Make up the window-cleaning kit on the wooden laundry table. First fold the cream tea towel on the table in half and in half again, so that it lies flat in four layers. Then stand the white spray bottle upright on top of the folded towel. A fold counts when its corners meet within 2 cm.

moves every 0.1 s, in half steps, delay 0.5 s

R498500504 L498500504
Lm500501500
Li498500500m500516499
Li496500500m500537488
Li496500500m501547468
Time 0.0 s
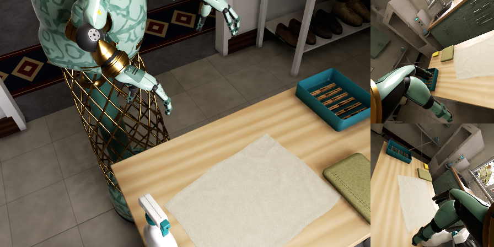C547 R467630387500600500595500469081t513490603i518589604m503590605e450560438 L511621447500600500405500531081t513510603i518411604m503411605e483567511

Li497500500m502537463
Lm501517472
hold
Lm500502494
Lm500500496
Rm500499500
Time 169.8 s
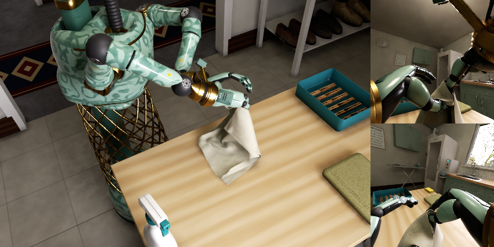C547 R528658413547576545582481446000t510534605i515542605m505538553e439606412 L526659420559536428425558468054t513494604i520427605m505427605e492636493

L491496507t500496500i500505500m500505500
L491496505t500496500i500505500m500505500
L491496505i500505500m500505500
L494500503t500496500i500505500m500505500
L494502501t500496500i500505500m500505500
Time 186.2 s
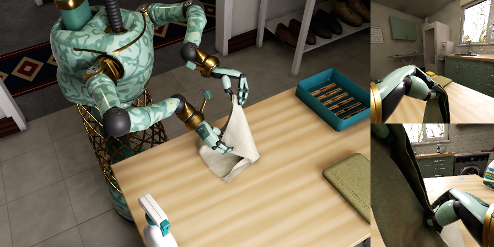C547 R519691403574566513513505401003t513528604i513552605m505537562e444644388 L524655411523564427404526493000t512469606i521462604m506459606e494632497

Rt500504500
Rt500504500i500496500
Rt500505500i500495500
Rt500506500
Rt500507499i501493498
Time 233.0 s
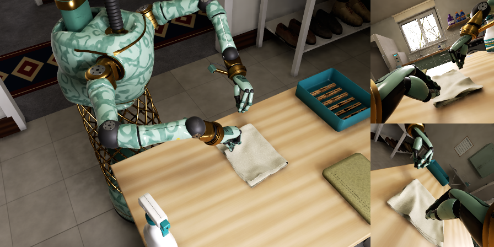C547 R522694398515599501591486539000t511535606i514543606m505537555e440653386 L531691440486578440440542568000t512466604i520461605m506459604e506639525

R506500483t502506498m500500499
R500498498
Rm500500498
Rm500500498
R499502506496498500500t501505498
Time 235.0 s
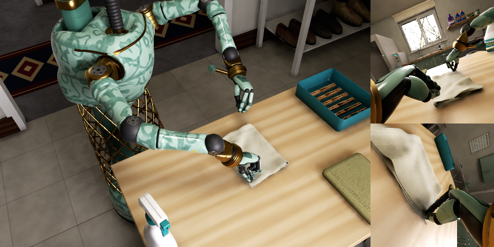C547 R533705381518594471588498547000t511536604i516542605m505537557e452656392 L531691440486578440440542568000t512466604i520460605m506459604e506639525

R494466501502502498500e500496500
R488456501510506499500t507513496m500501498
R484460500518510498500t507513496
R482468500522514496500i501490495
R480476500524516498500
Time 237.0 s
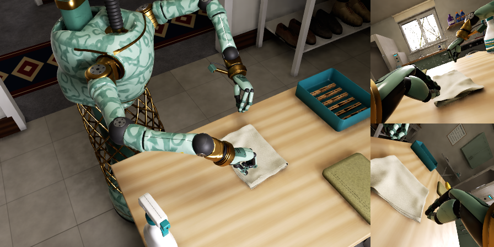C547 R527690380517598494595485529000t508539603i516539604m505537559e445652388 L531689440486578440440542568000t512466604i520460605m506459604e506637525

R497456506t503500500e510458505 L494456503e502464496
R497456506e508460503 L494456503e500464496
R498462504e508466503 L494464501e502470496
R498462504e508466503 L494464501t500496499e502470496
R498460504t502499500i500502501e508462503 L494460503e502466496
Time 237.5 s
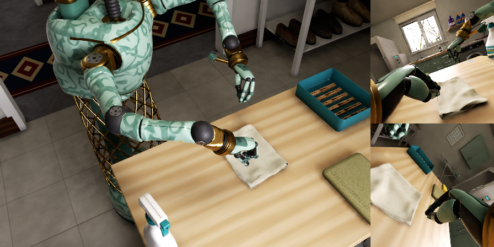C547 R527677379517598494595485529000t508539603i517540604m505537558e445641388 L531676440486578440440542568000t512466604i520460605m506459604e506625526

R496456504m500500501e508460503 L494458503i500500499e502464496
R495454506t502500500e508458503 L494456503e502464496
R497460506t502500500e508460505 L494460503e502466496
R498470504e510466505 L494470503e503472492
R498484504m500500501e510480505 L494486501
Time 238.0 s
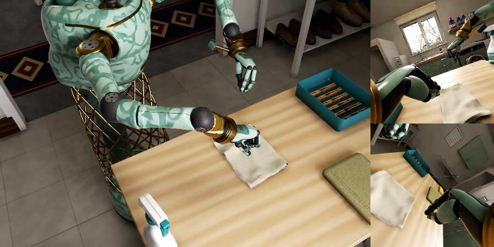C547 R527666379517598494595485529000t508538603i517540605m505537557e445629388 L531665440486578440440542568000t512466604i520459605m506459605e506614526

L494496501
hold
hold
Lt500497499
hold
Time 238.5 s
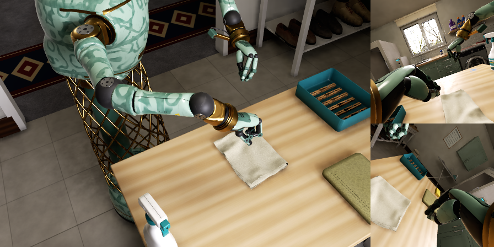C547 R527659380517598494595485529000t508538602i517540605m505537559e445619388 L531658440486578440440542568000t512466604i520461605m506459605e506605525

hold
Rt502496501i500507502m500499502
Rt501484503i500521504m499500515
Rt498467503i503539502m498520538
Rt502461501i502541499m498539542 Li501498500
R495498506t503464498m499548530
Ri500515497
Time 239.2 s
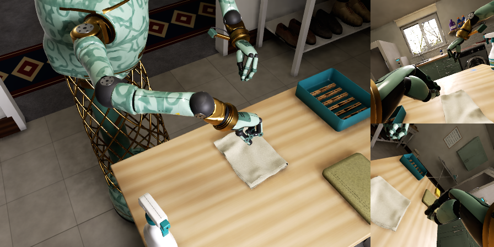C547 R527658379517598494595485529000t508537602i517540605m505537560e445619388 L531657440486578440440542568000t512466604i520461605m506459605e506605525

Ri500509497m500518501
Ri499505498m500510499
hold
Rt501500500
R490492499498500500500t501506502i499500500m500499500 L489500505
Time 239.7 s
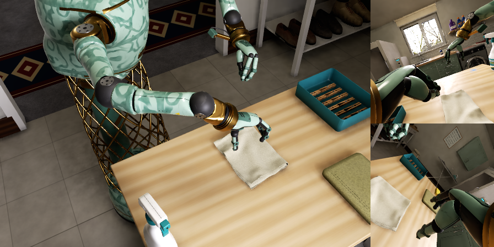C547 R527659380517598494595485529077t511493604i519585606m503580606e445619388 L531657440486578440440542568000t512466604i520461605m506459605e506605525

R474474483492498501500t501511503i499497501m500497500 L485498513504500498500
R457458469487496505500t500509501i500497500m500495500 L478498518508500497500
R448448462483494504500t500505500m500495500 L474498521513500495500
R444444456481494506500t500502499i500499499m500495500 L473498523515500495500
R442446454481494506500t500501500i500501499m500495500 L475498524515500495500
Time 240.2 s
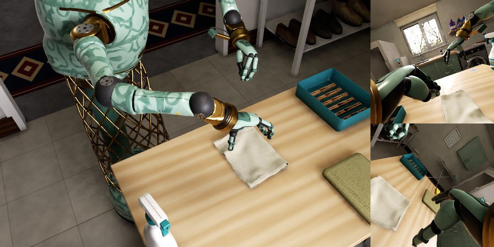C547 R526657378517598493595486529081t512491604i518585605m503589605e445619388 L531657440486579440440542568000t512466604i520461605m506459605e506604525

R442450454481492506500t500501500i500503498m500495500 L477500524515500495500
R441452452481492506500i500503498 L477500526514500497500
R439456450479494504500t500504500i500506498m501500500 L477500526514500497500
R435462449478494502500t500501500i500507498m500499500 L477500528514500497500
R433468447476492502500i500503498 L475498528512500497500
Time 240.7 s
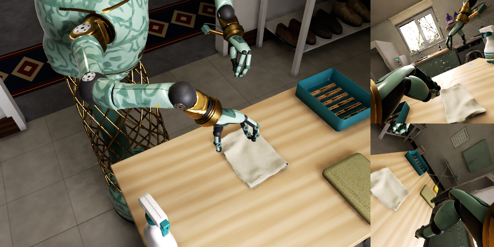C547 R513645367513597480593494535069t513499604i517579607m503582605e437613385 L526657445490585449442536572000t512466604i520461605m506459605e502594524

R433474447474492501500t500498500i500502499m500499500 L475498528510500497500
R431480445474492499500t500499500i500501499 L475500530508500499500
R431486445474490495500i500503499 L477500530506500499500
R433492447477490490500 L479500528506500499500
R437496449482488484500t500501500i501507498 L479500526
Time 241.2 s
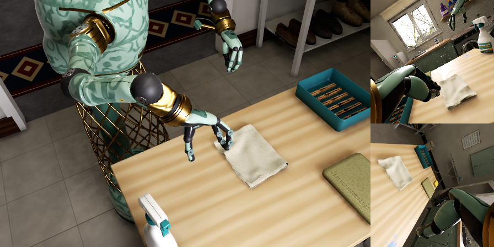C547 R495632349513591460590506543066t513501605i517581607m503579605e428610384 L520657453493592461442528577000t512466604i520461605m506459605e496584522

R442500454486488478500t500506500i500504499m500498500 L479500524
R452502463490488479500t500511501i500501500m500496500 L484500522
R464500474494490483500t500499500i500501499m500501500 L488500517i500499500
R481500490t500495500i500502499m500502500
hold
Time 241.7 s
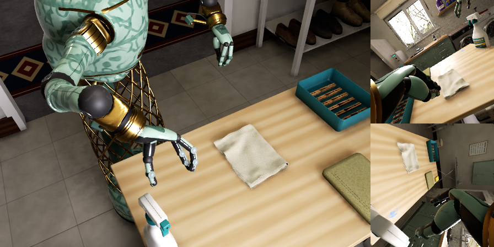C547 R477630333527579445586506551067t513501605i517581607m504578605e418612384 L514657460494594466442525578000t512466604i520461605m506459605e491579522

hold
R499498506 L498500504
R500508504498500500500t500502499i501497498m500498500
R502534502t500502500i500506499
R502554502t500500499i500507498
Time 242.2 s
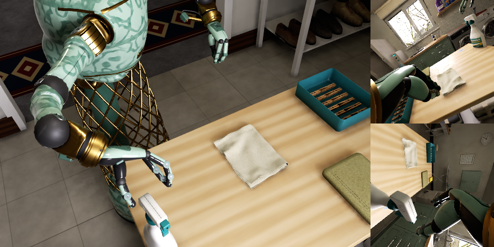C547 R471630328538573444583499555066t512501605i517579607m504579605e415613384 L513657463494594466442525578000t512466604i520461605m506459605e490578524

R500554504t500502500i500501499m500498500
R500546504i500491499m500497500
R499538506
R497526506498498500500 Li501498500
R497510506t500504500i500507499m500499500
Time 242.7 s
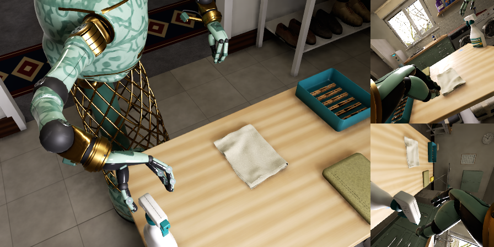C547 R472637327538573443583500555066t513502604i518584606m504577605e413616384 L513657463494594466442525578000t512466604i520461605m506459605e490577524

R497502506500500500500t500501500i500503500
Ri500498500
hold
hold
hold
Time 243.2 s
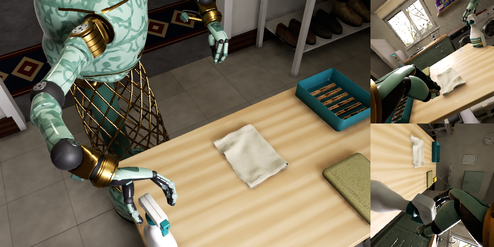C547 R472646327538573443583500556059t513505604i517578605m504574605e411618384 L513657463493594466442524578000t512466604i520461605m506459605e490577524

R499496506
R501496508
hold
hold
Rt500503500i500497500m500497500
Rt500505500i500494500m500495500
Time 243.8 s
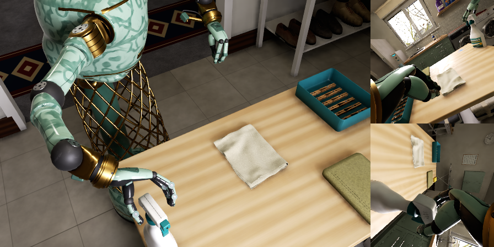C547 R472646327538573443583500556057t513505604i517574605m504574605e411618384 L513657463493594466442524578000t512466604i520461605m506459605e490577524

Rm500495500
Rt500505500i500495500m500495500
Rt500505500i500495500m500495500
Ri500495500m500495500
Rt500504500i500495500m500495500
Rt500504500i500495500m500495500
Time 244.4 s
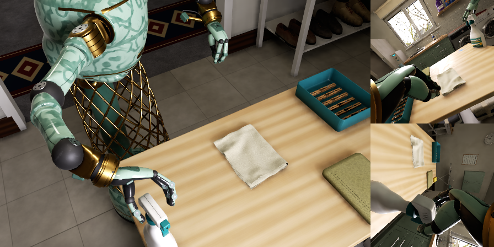C547 R473646327538573443583500556049t513508604i517570605m504570605e411618384 L513657463493594466442524578000t512466604i520461605m506459605e490577524

Rt500504500i500495500m500495500
Rt500504500i500495500m500495500
Rt500504500i500495500m500495500
Rt500499500i500495500m500495500
Rt500499500i500495500m500495500 Li500499500
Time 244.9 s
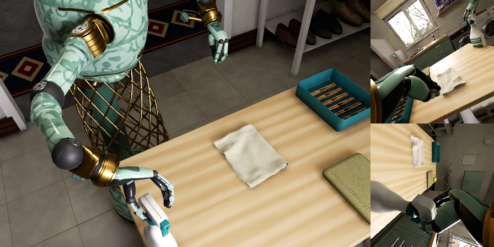C547 R473646327538573443583500556036t513514604i517563605m504563605e411618384 L513657463493594466442524578000t512466604i520461605m506459605e490577524

Ri500495500m500495500
Ri500495500m500495500
Ri500495500m500495500
Ri500495500m500495500
Ri500495500m499500500
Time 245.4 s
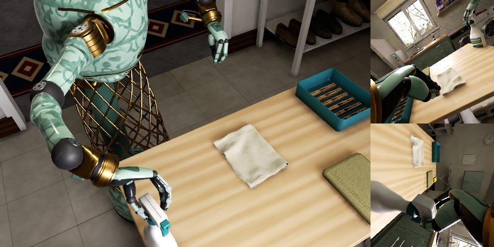C547 R473646327538573443583500556026t513516605i517554605m504554605e411618384 L513657463493594466442524578000t512466604i520461604m506459605e490577524

Rt501512498i500495498m500497498
Rt502525493i500488494m500494496
Rt503535487i499481490m501489495
Rt503534487i499480490m500489495
Ri498479490m500488495
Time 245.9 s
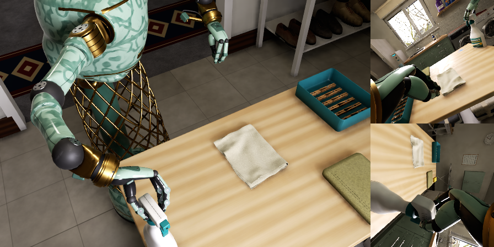C547 R473645327538573443583500556022t513515605i517549606m503550606e411618384 L513657463493594466442524578000t512466604i520461604m506459605e490577524

hold
Rt504533487
hold
R498482504
R497462506
R505446515 L498500504i501498501
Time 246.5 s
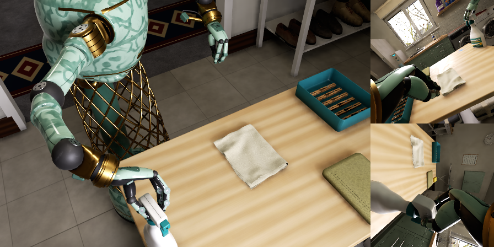C547 R473646327538573443583500556018t512519604i518549605m503550605e411618384 L513657463494594466442524578000t512466604i520461604m506459605e490577524

R513436529500498500500
R525448549500494500500
R538470564498494498500
R545486569500492498500
R547494569500492500500 Li499501499
R547496567500492500500
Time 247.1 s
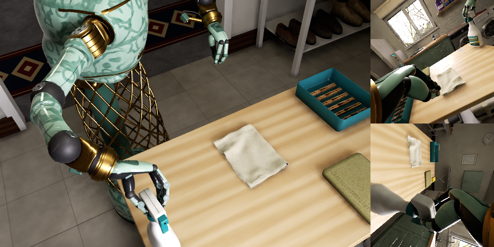C547 R474637328538573444583500556018t514519604i518549605m503549605e412616384 L513657462493594466442524578000t512466604i520459605m506459605e490577524

R548496565500492500500t500533487i498478489
R547496567500490498500
R547496569502490498500
R545494569500492500500 Li499502500
R545494569500492500500
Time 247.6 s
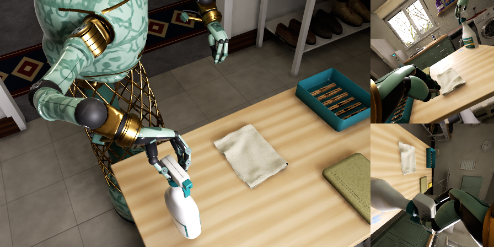C547 R487633345542573445579501562018t515519604i518549605m503549605e411617384 L513657463493594466442524578000t512466604i520459605m506459605e490577524

R545492567500492498500
R545494567500492500500
R545494567500490500500
R548494565500490498500e546492501
R547494567500492500500t499533487m501488494e550494503
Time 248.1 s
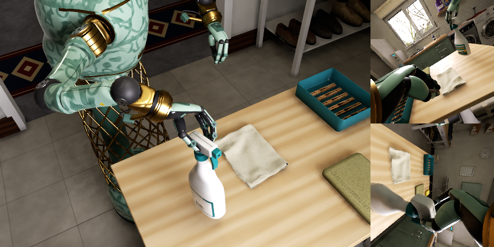C547 R501633362546573449574501567018t514519604i519549605m503549605e415615384 L513657463493594466442524578000t512466604i520459605m506459605e490577524

R545494567500492500500
R545492567500492498500
R543492569500492498500
R543494569500492500500
R546496565500492500500
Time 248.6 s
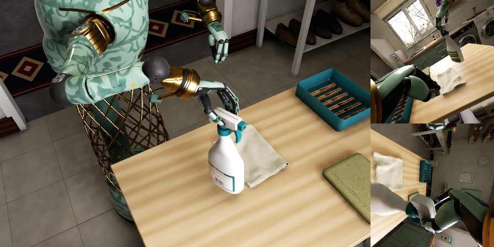C547 R517633381550573453568501573018t514519604i519549605m503549605e426612384 L513657462493594466442524578000t512466604i520459605m506459605e490577524

R544500561500492500500
R536506556500492500500
R526514543500494498500
R513522527
R501524514e516520504
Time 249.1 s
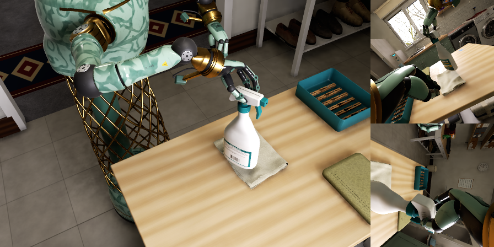C547 R531633398553573457562500578018t513519604i519549605m502549606e440608387 L513657463494594466442524578000t512466604i520459605m506459605e489577524

R495520508e510520501
R493510505e512510503
R495500506e512500505
hold
hold
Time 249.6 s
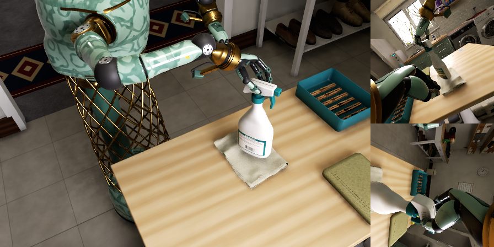C547 R537639406555573459560500580018t513519604i519549605m502549606e447609390 L513657463493594466442524578000t512466604i520459605m506459605e489577523

hold
R493496505
hold
R491502505m502487493
R489504507
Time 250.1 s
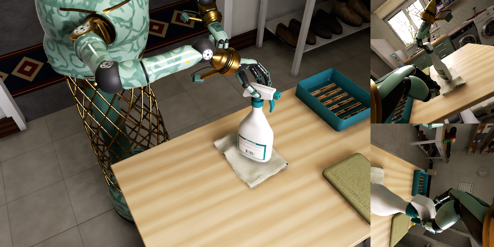C547 R537640406555573459560500580018t513519604i519549605m502549606e447610390 L513657463493594466442524578000t512466604i520459605m506459605e489577524

R489506507
R491506507i497478488m500488494
R491506507
R491504505
R495504506
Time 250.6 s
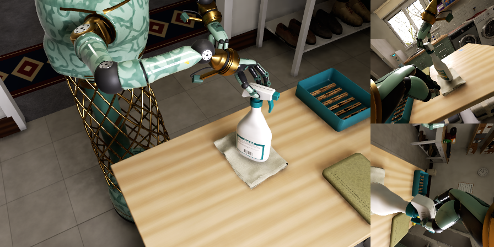C547 R536641406555573459560500580018t513519604i519549605m504549606e447610389 L513657463493594466442524578000t512466604i520459605m506459605e489577524

R500504504
R502502502
R504502502
R504502504
R502504504
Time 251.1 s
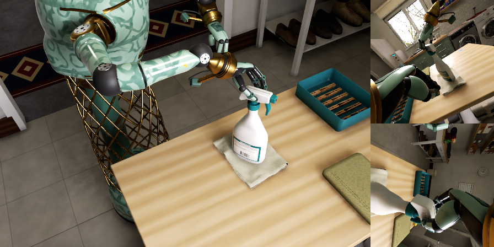C547 R535644406555573459560500580018t513519604i519548605m504549606e446611389 L513657463493594466442524578000t512466604i520459605m506459605e489577524

hold
hold
R496498504t503533487i498479489
hold
hold
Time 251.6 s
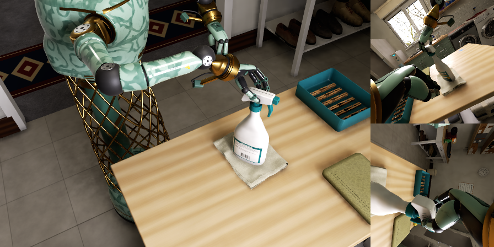C547 R537645406555573459560500580018t512519604i519548605m504550606e448612390 L513657463494594466442525578000t512466604i520459605m506459605e490577524

hold
hold
hold
R495496506
hold
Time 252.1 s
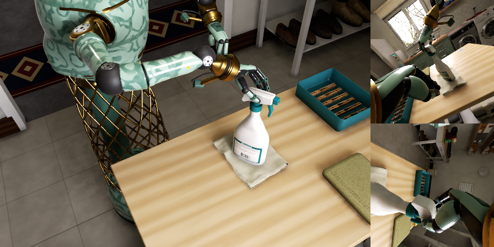C547 R537645406555573459560500580018t512519604i517548605m504549606e448612390 L513657463493594466442524578000t512466604i520459605m506459605e490577523

hold
Rt504533487
R498500504t503524493i500485494m500491496
Rt501507499i500495499m500497499
Rt500499500i499501500m500501500
Rt499498500i499502500m500502500
Rt499497499i499503499m500503499
Rt500497499i500505499m500505499
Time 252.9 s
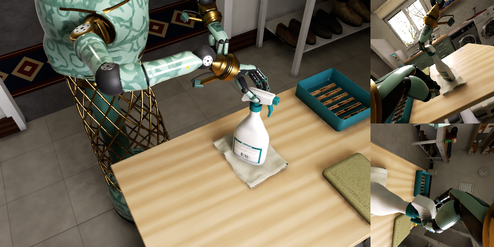C547 R537645406555573459560500580018t512518604i518548605m504550606e447611390 L513657463494594466442524578000t512466604i520459605m506459605e490577524

Rt500491500i500515500m500515500
Rt501489500i500520500m500517500
Rt501493500m500515500
Rt501498500
hold
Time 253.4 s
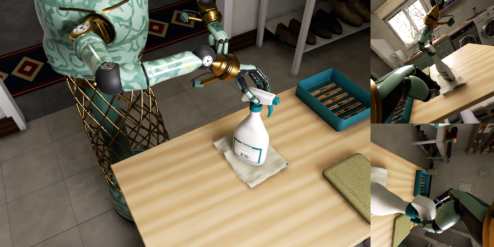C547 R537645406555573459560500580026t512514604i517552605m504553605e448612390 L513657463493594466442524578000t512466604i520459605m506459605e490577523

hold
R498494504t500499500i501502500m499502500
R498476504
R494456503t500496500i500504500m500504500
R487436507m500504500
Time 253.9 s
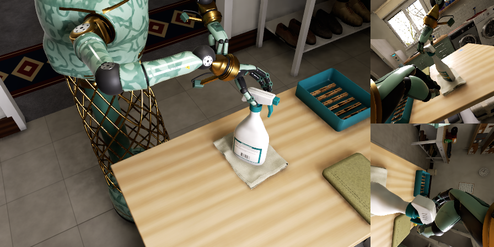C547 R537645406555573459560500580053t513506604i517572605m504571605e448612390 L513657463494594466442524578000t512466604i520459605m506459605e490577523

R475428511t500497500i500503500m500504500
R448442519t500497500i500503500m500504500
R429462523t500496500i500504500
R430476521m500503500e459500486
R438484520t500497500i500503500m500503500e467506489
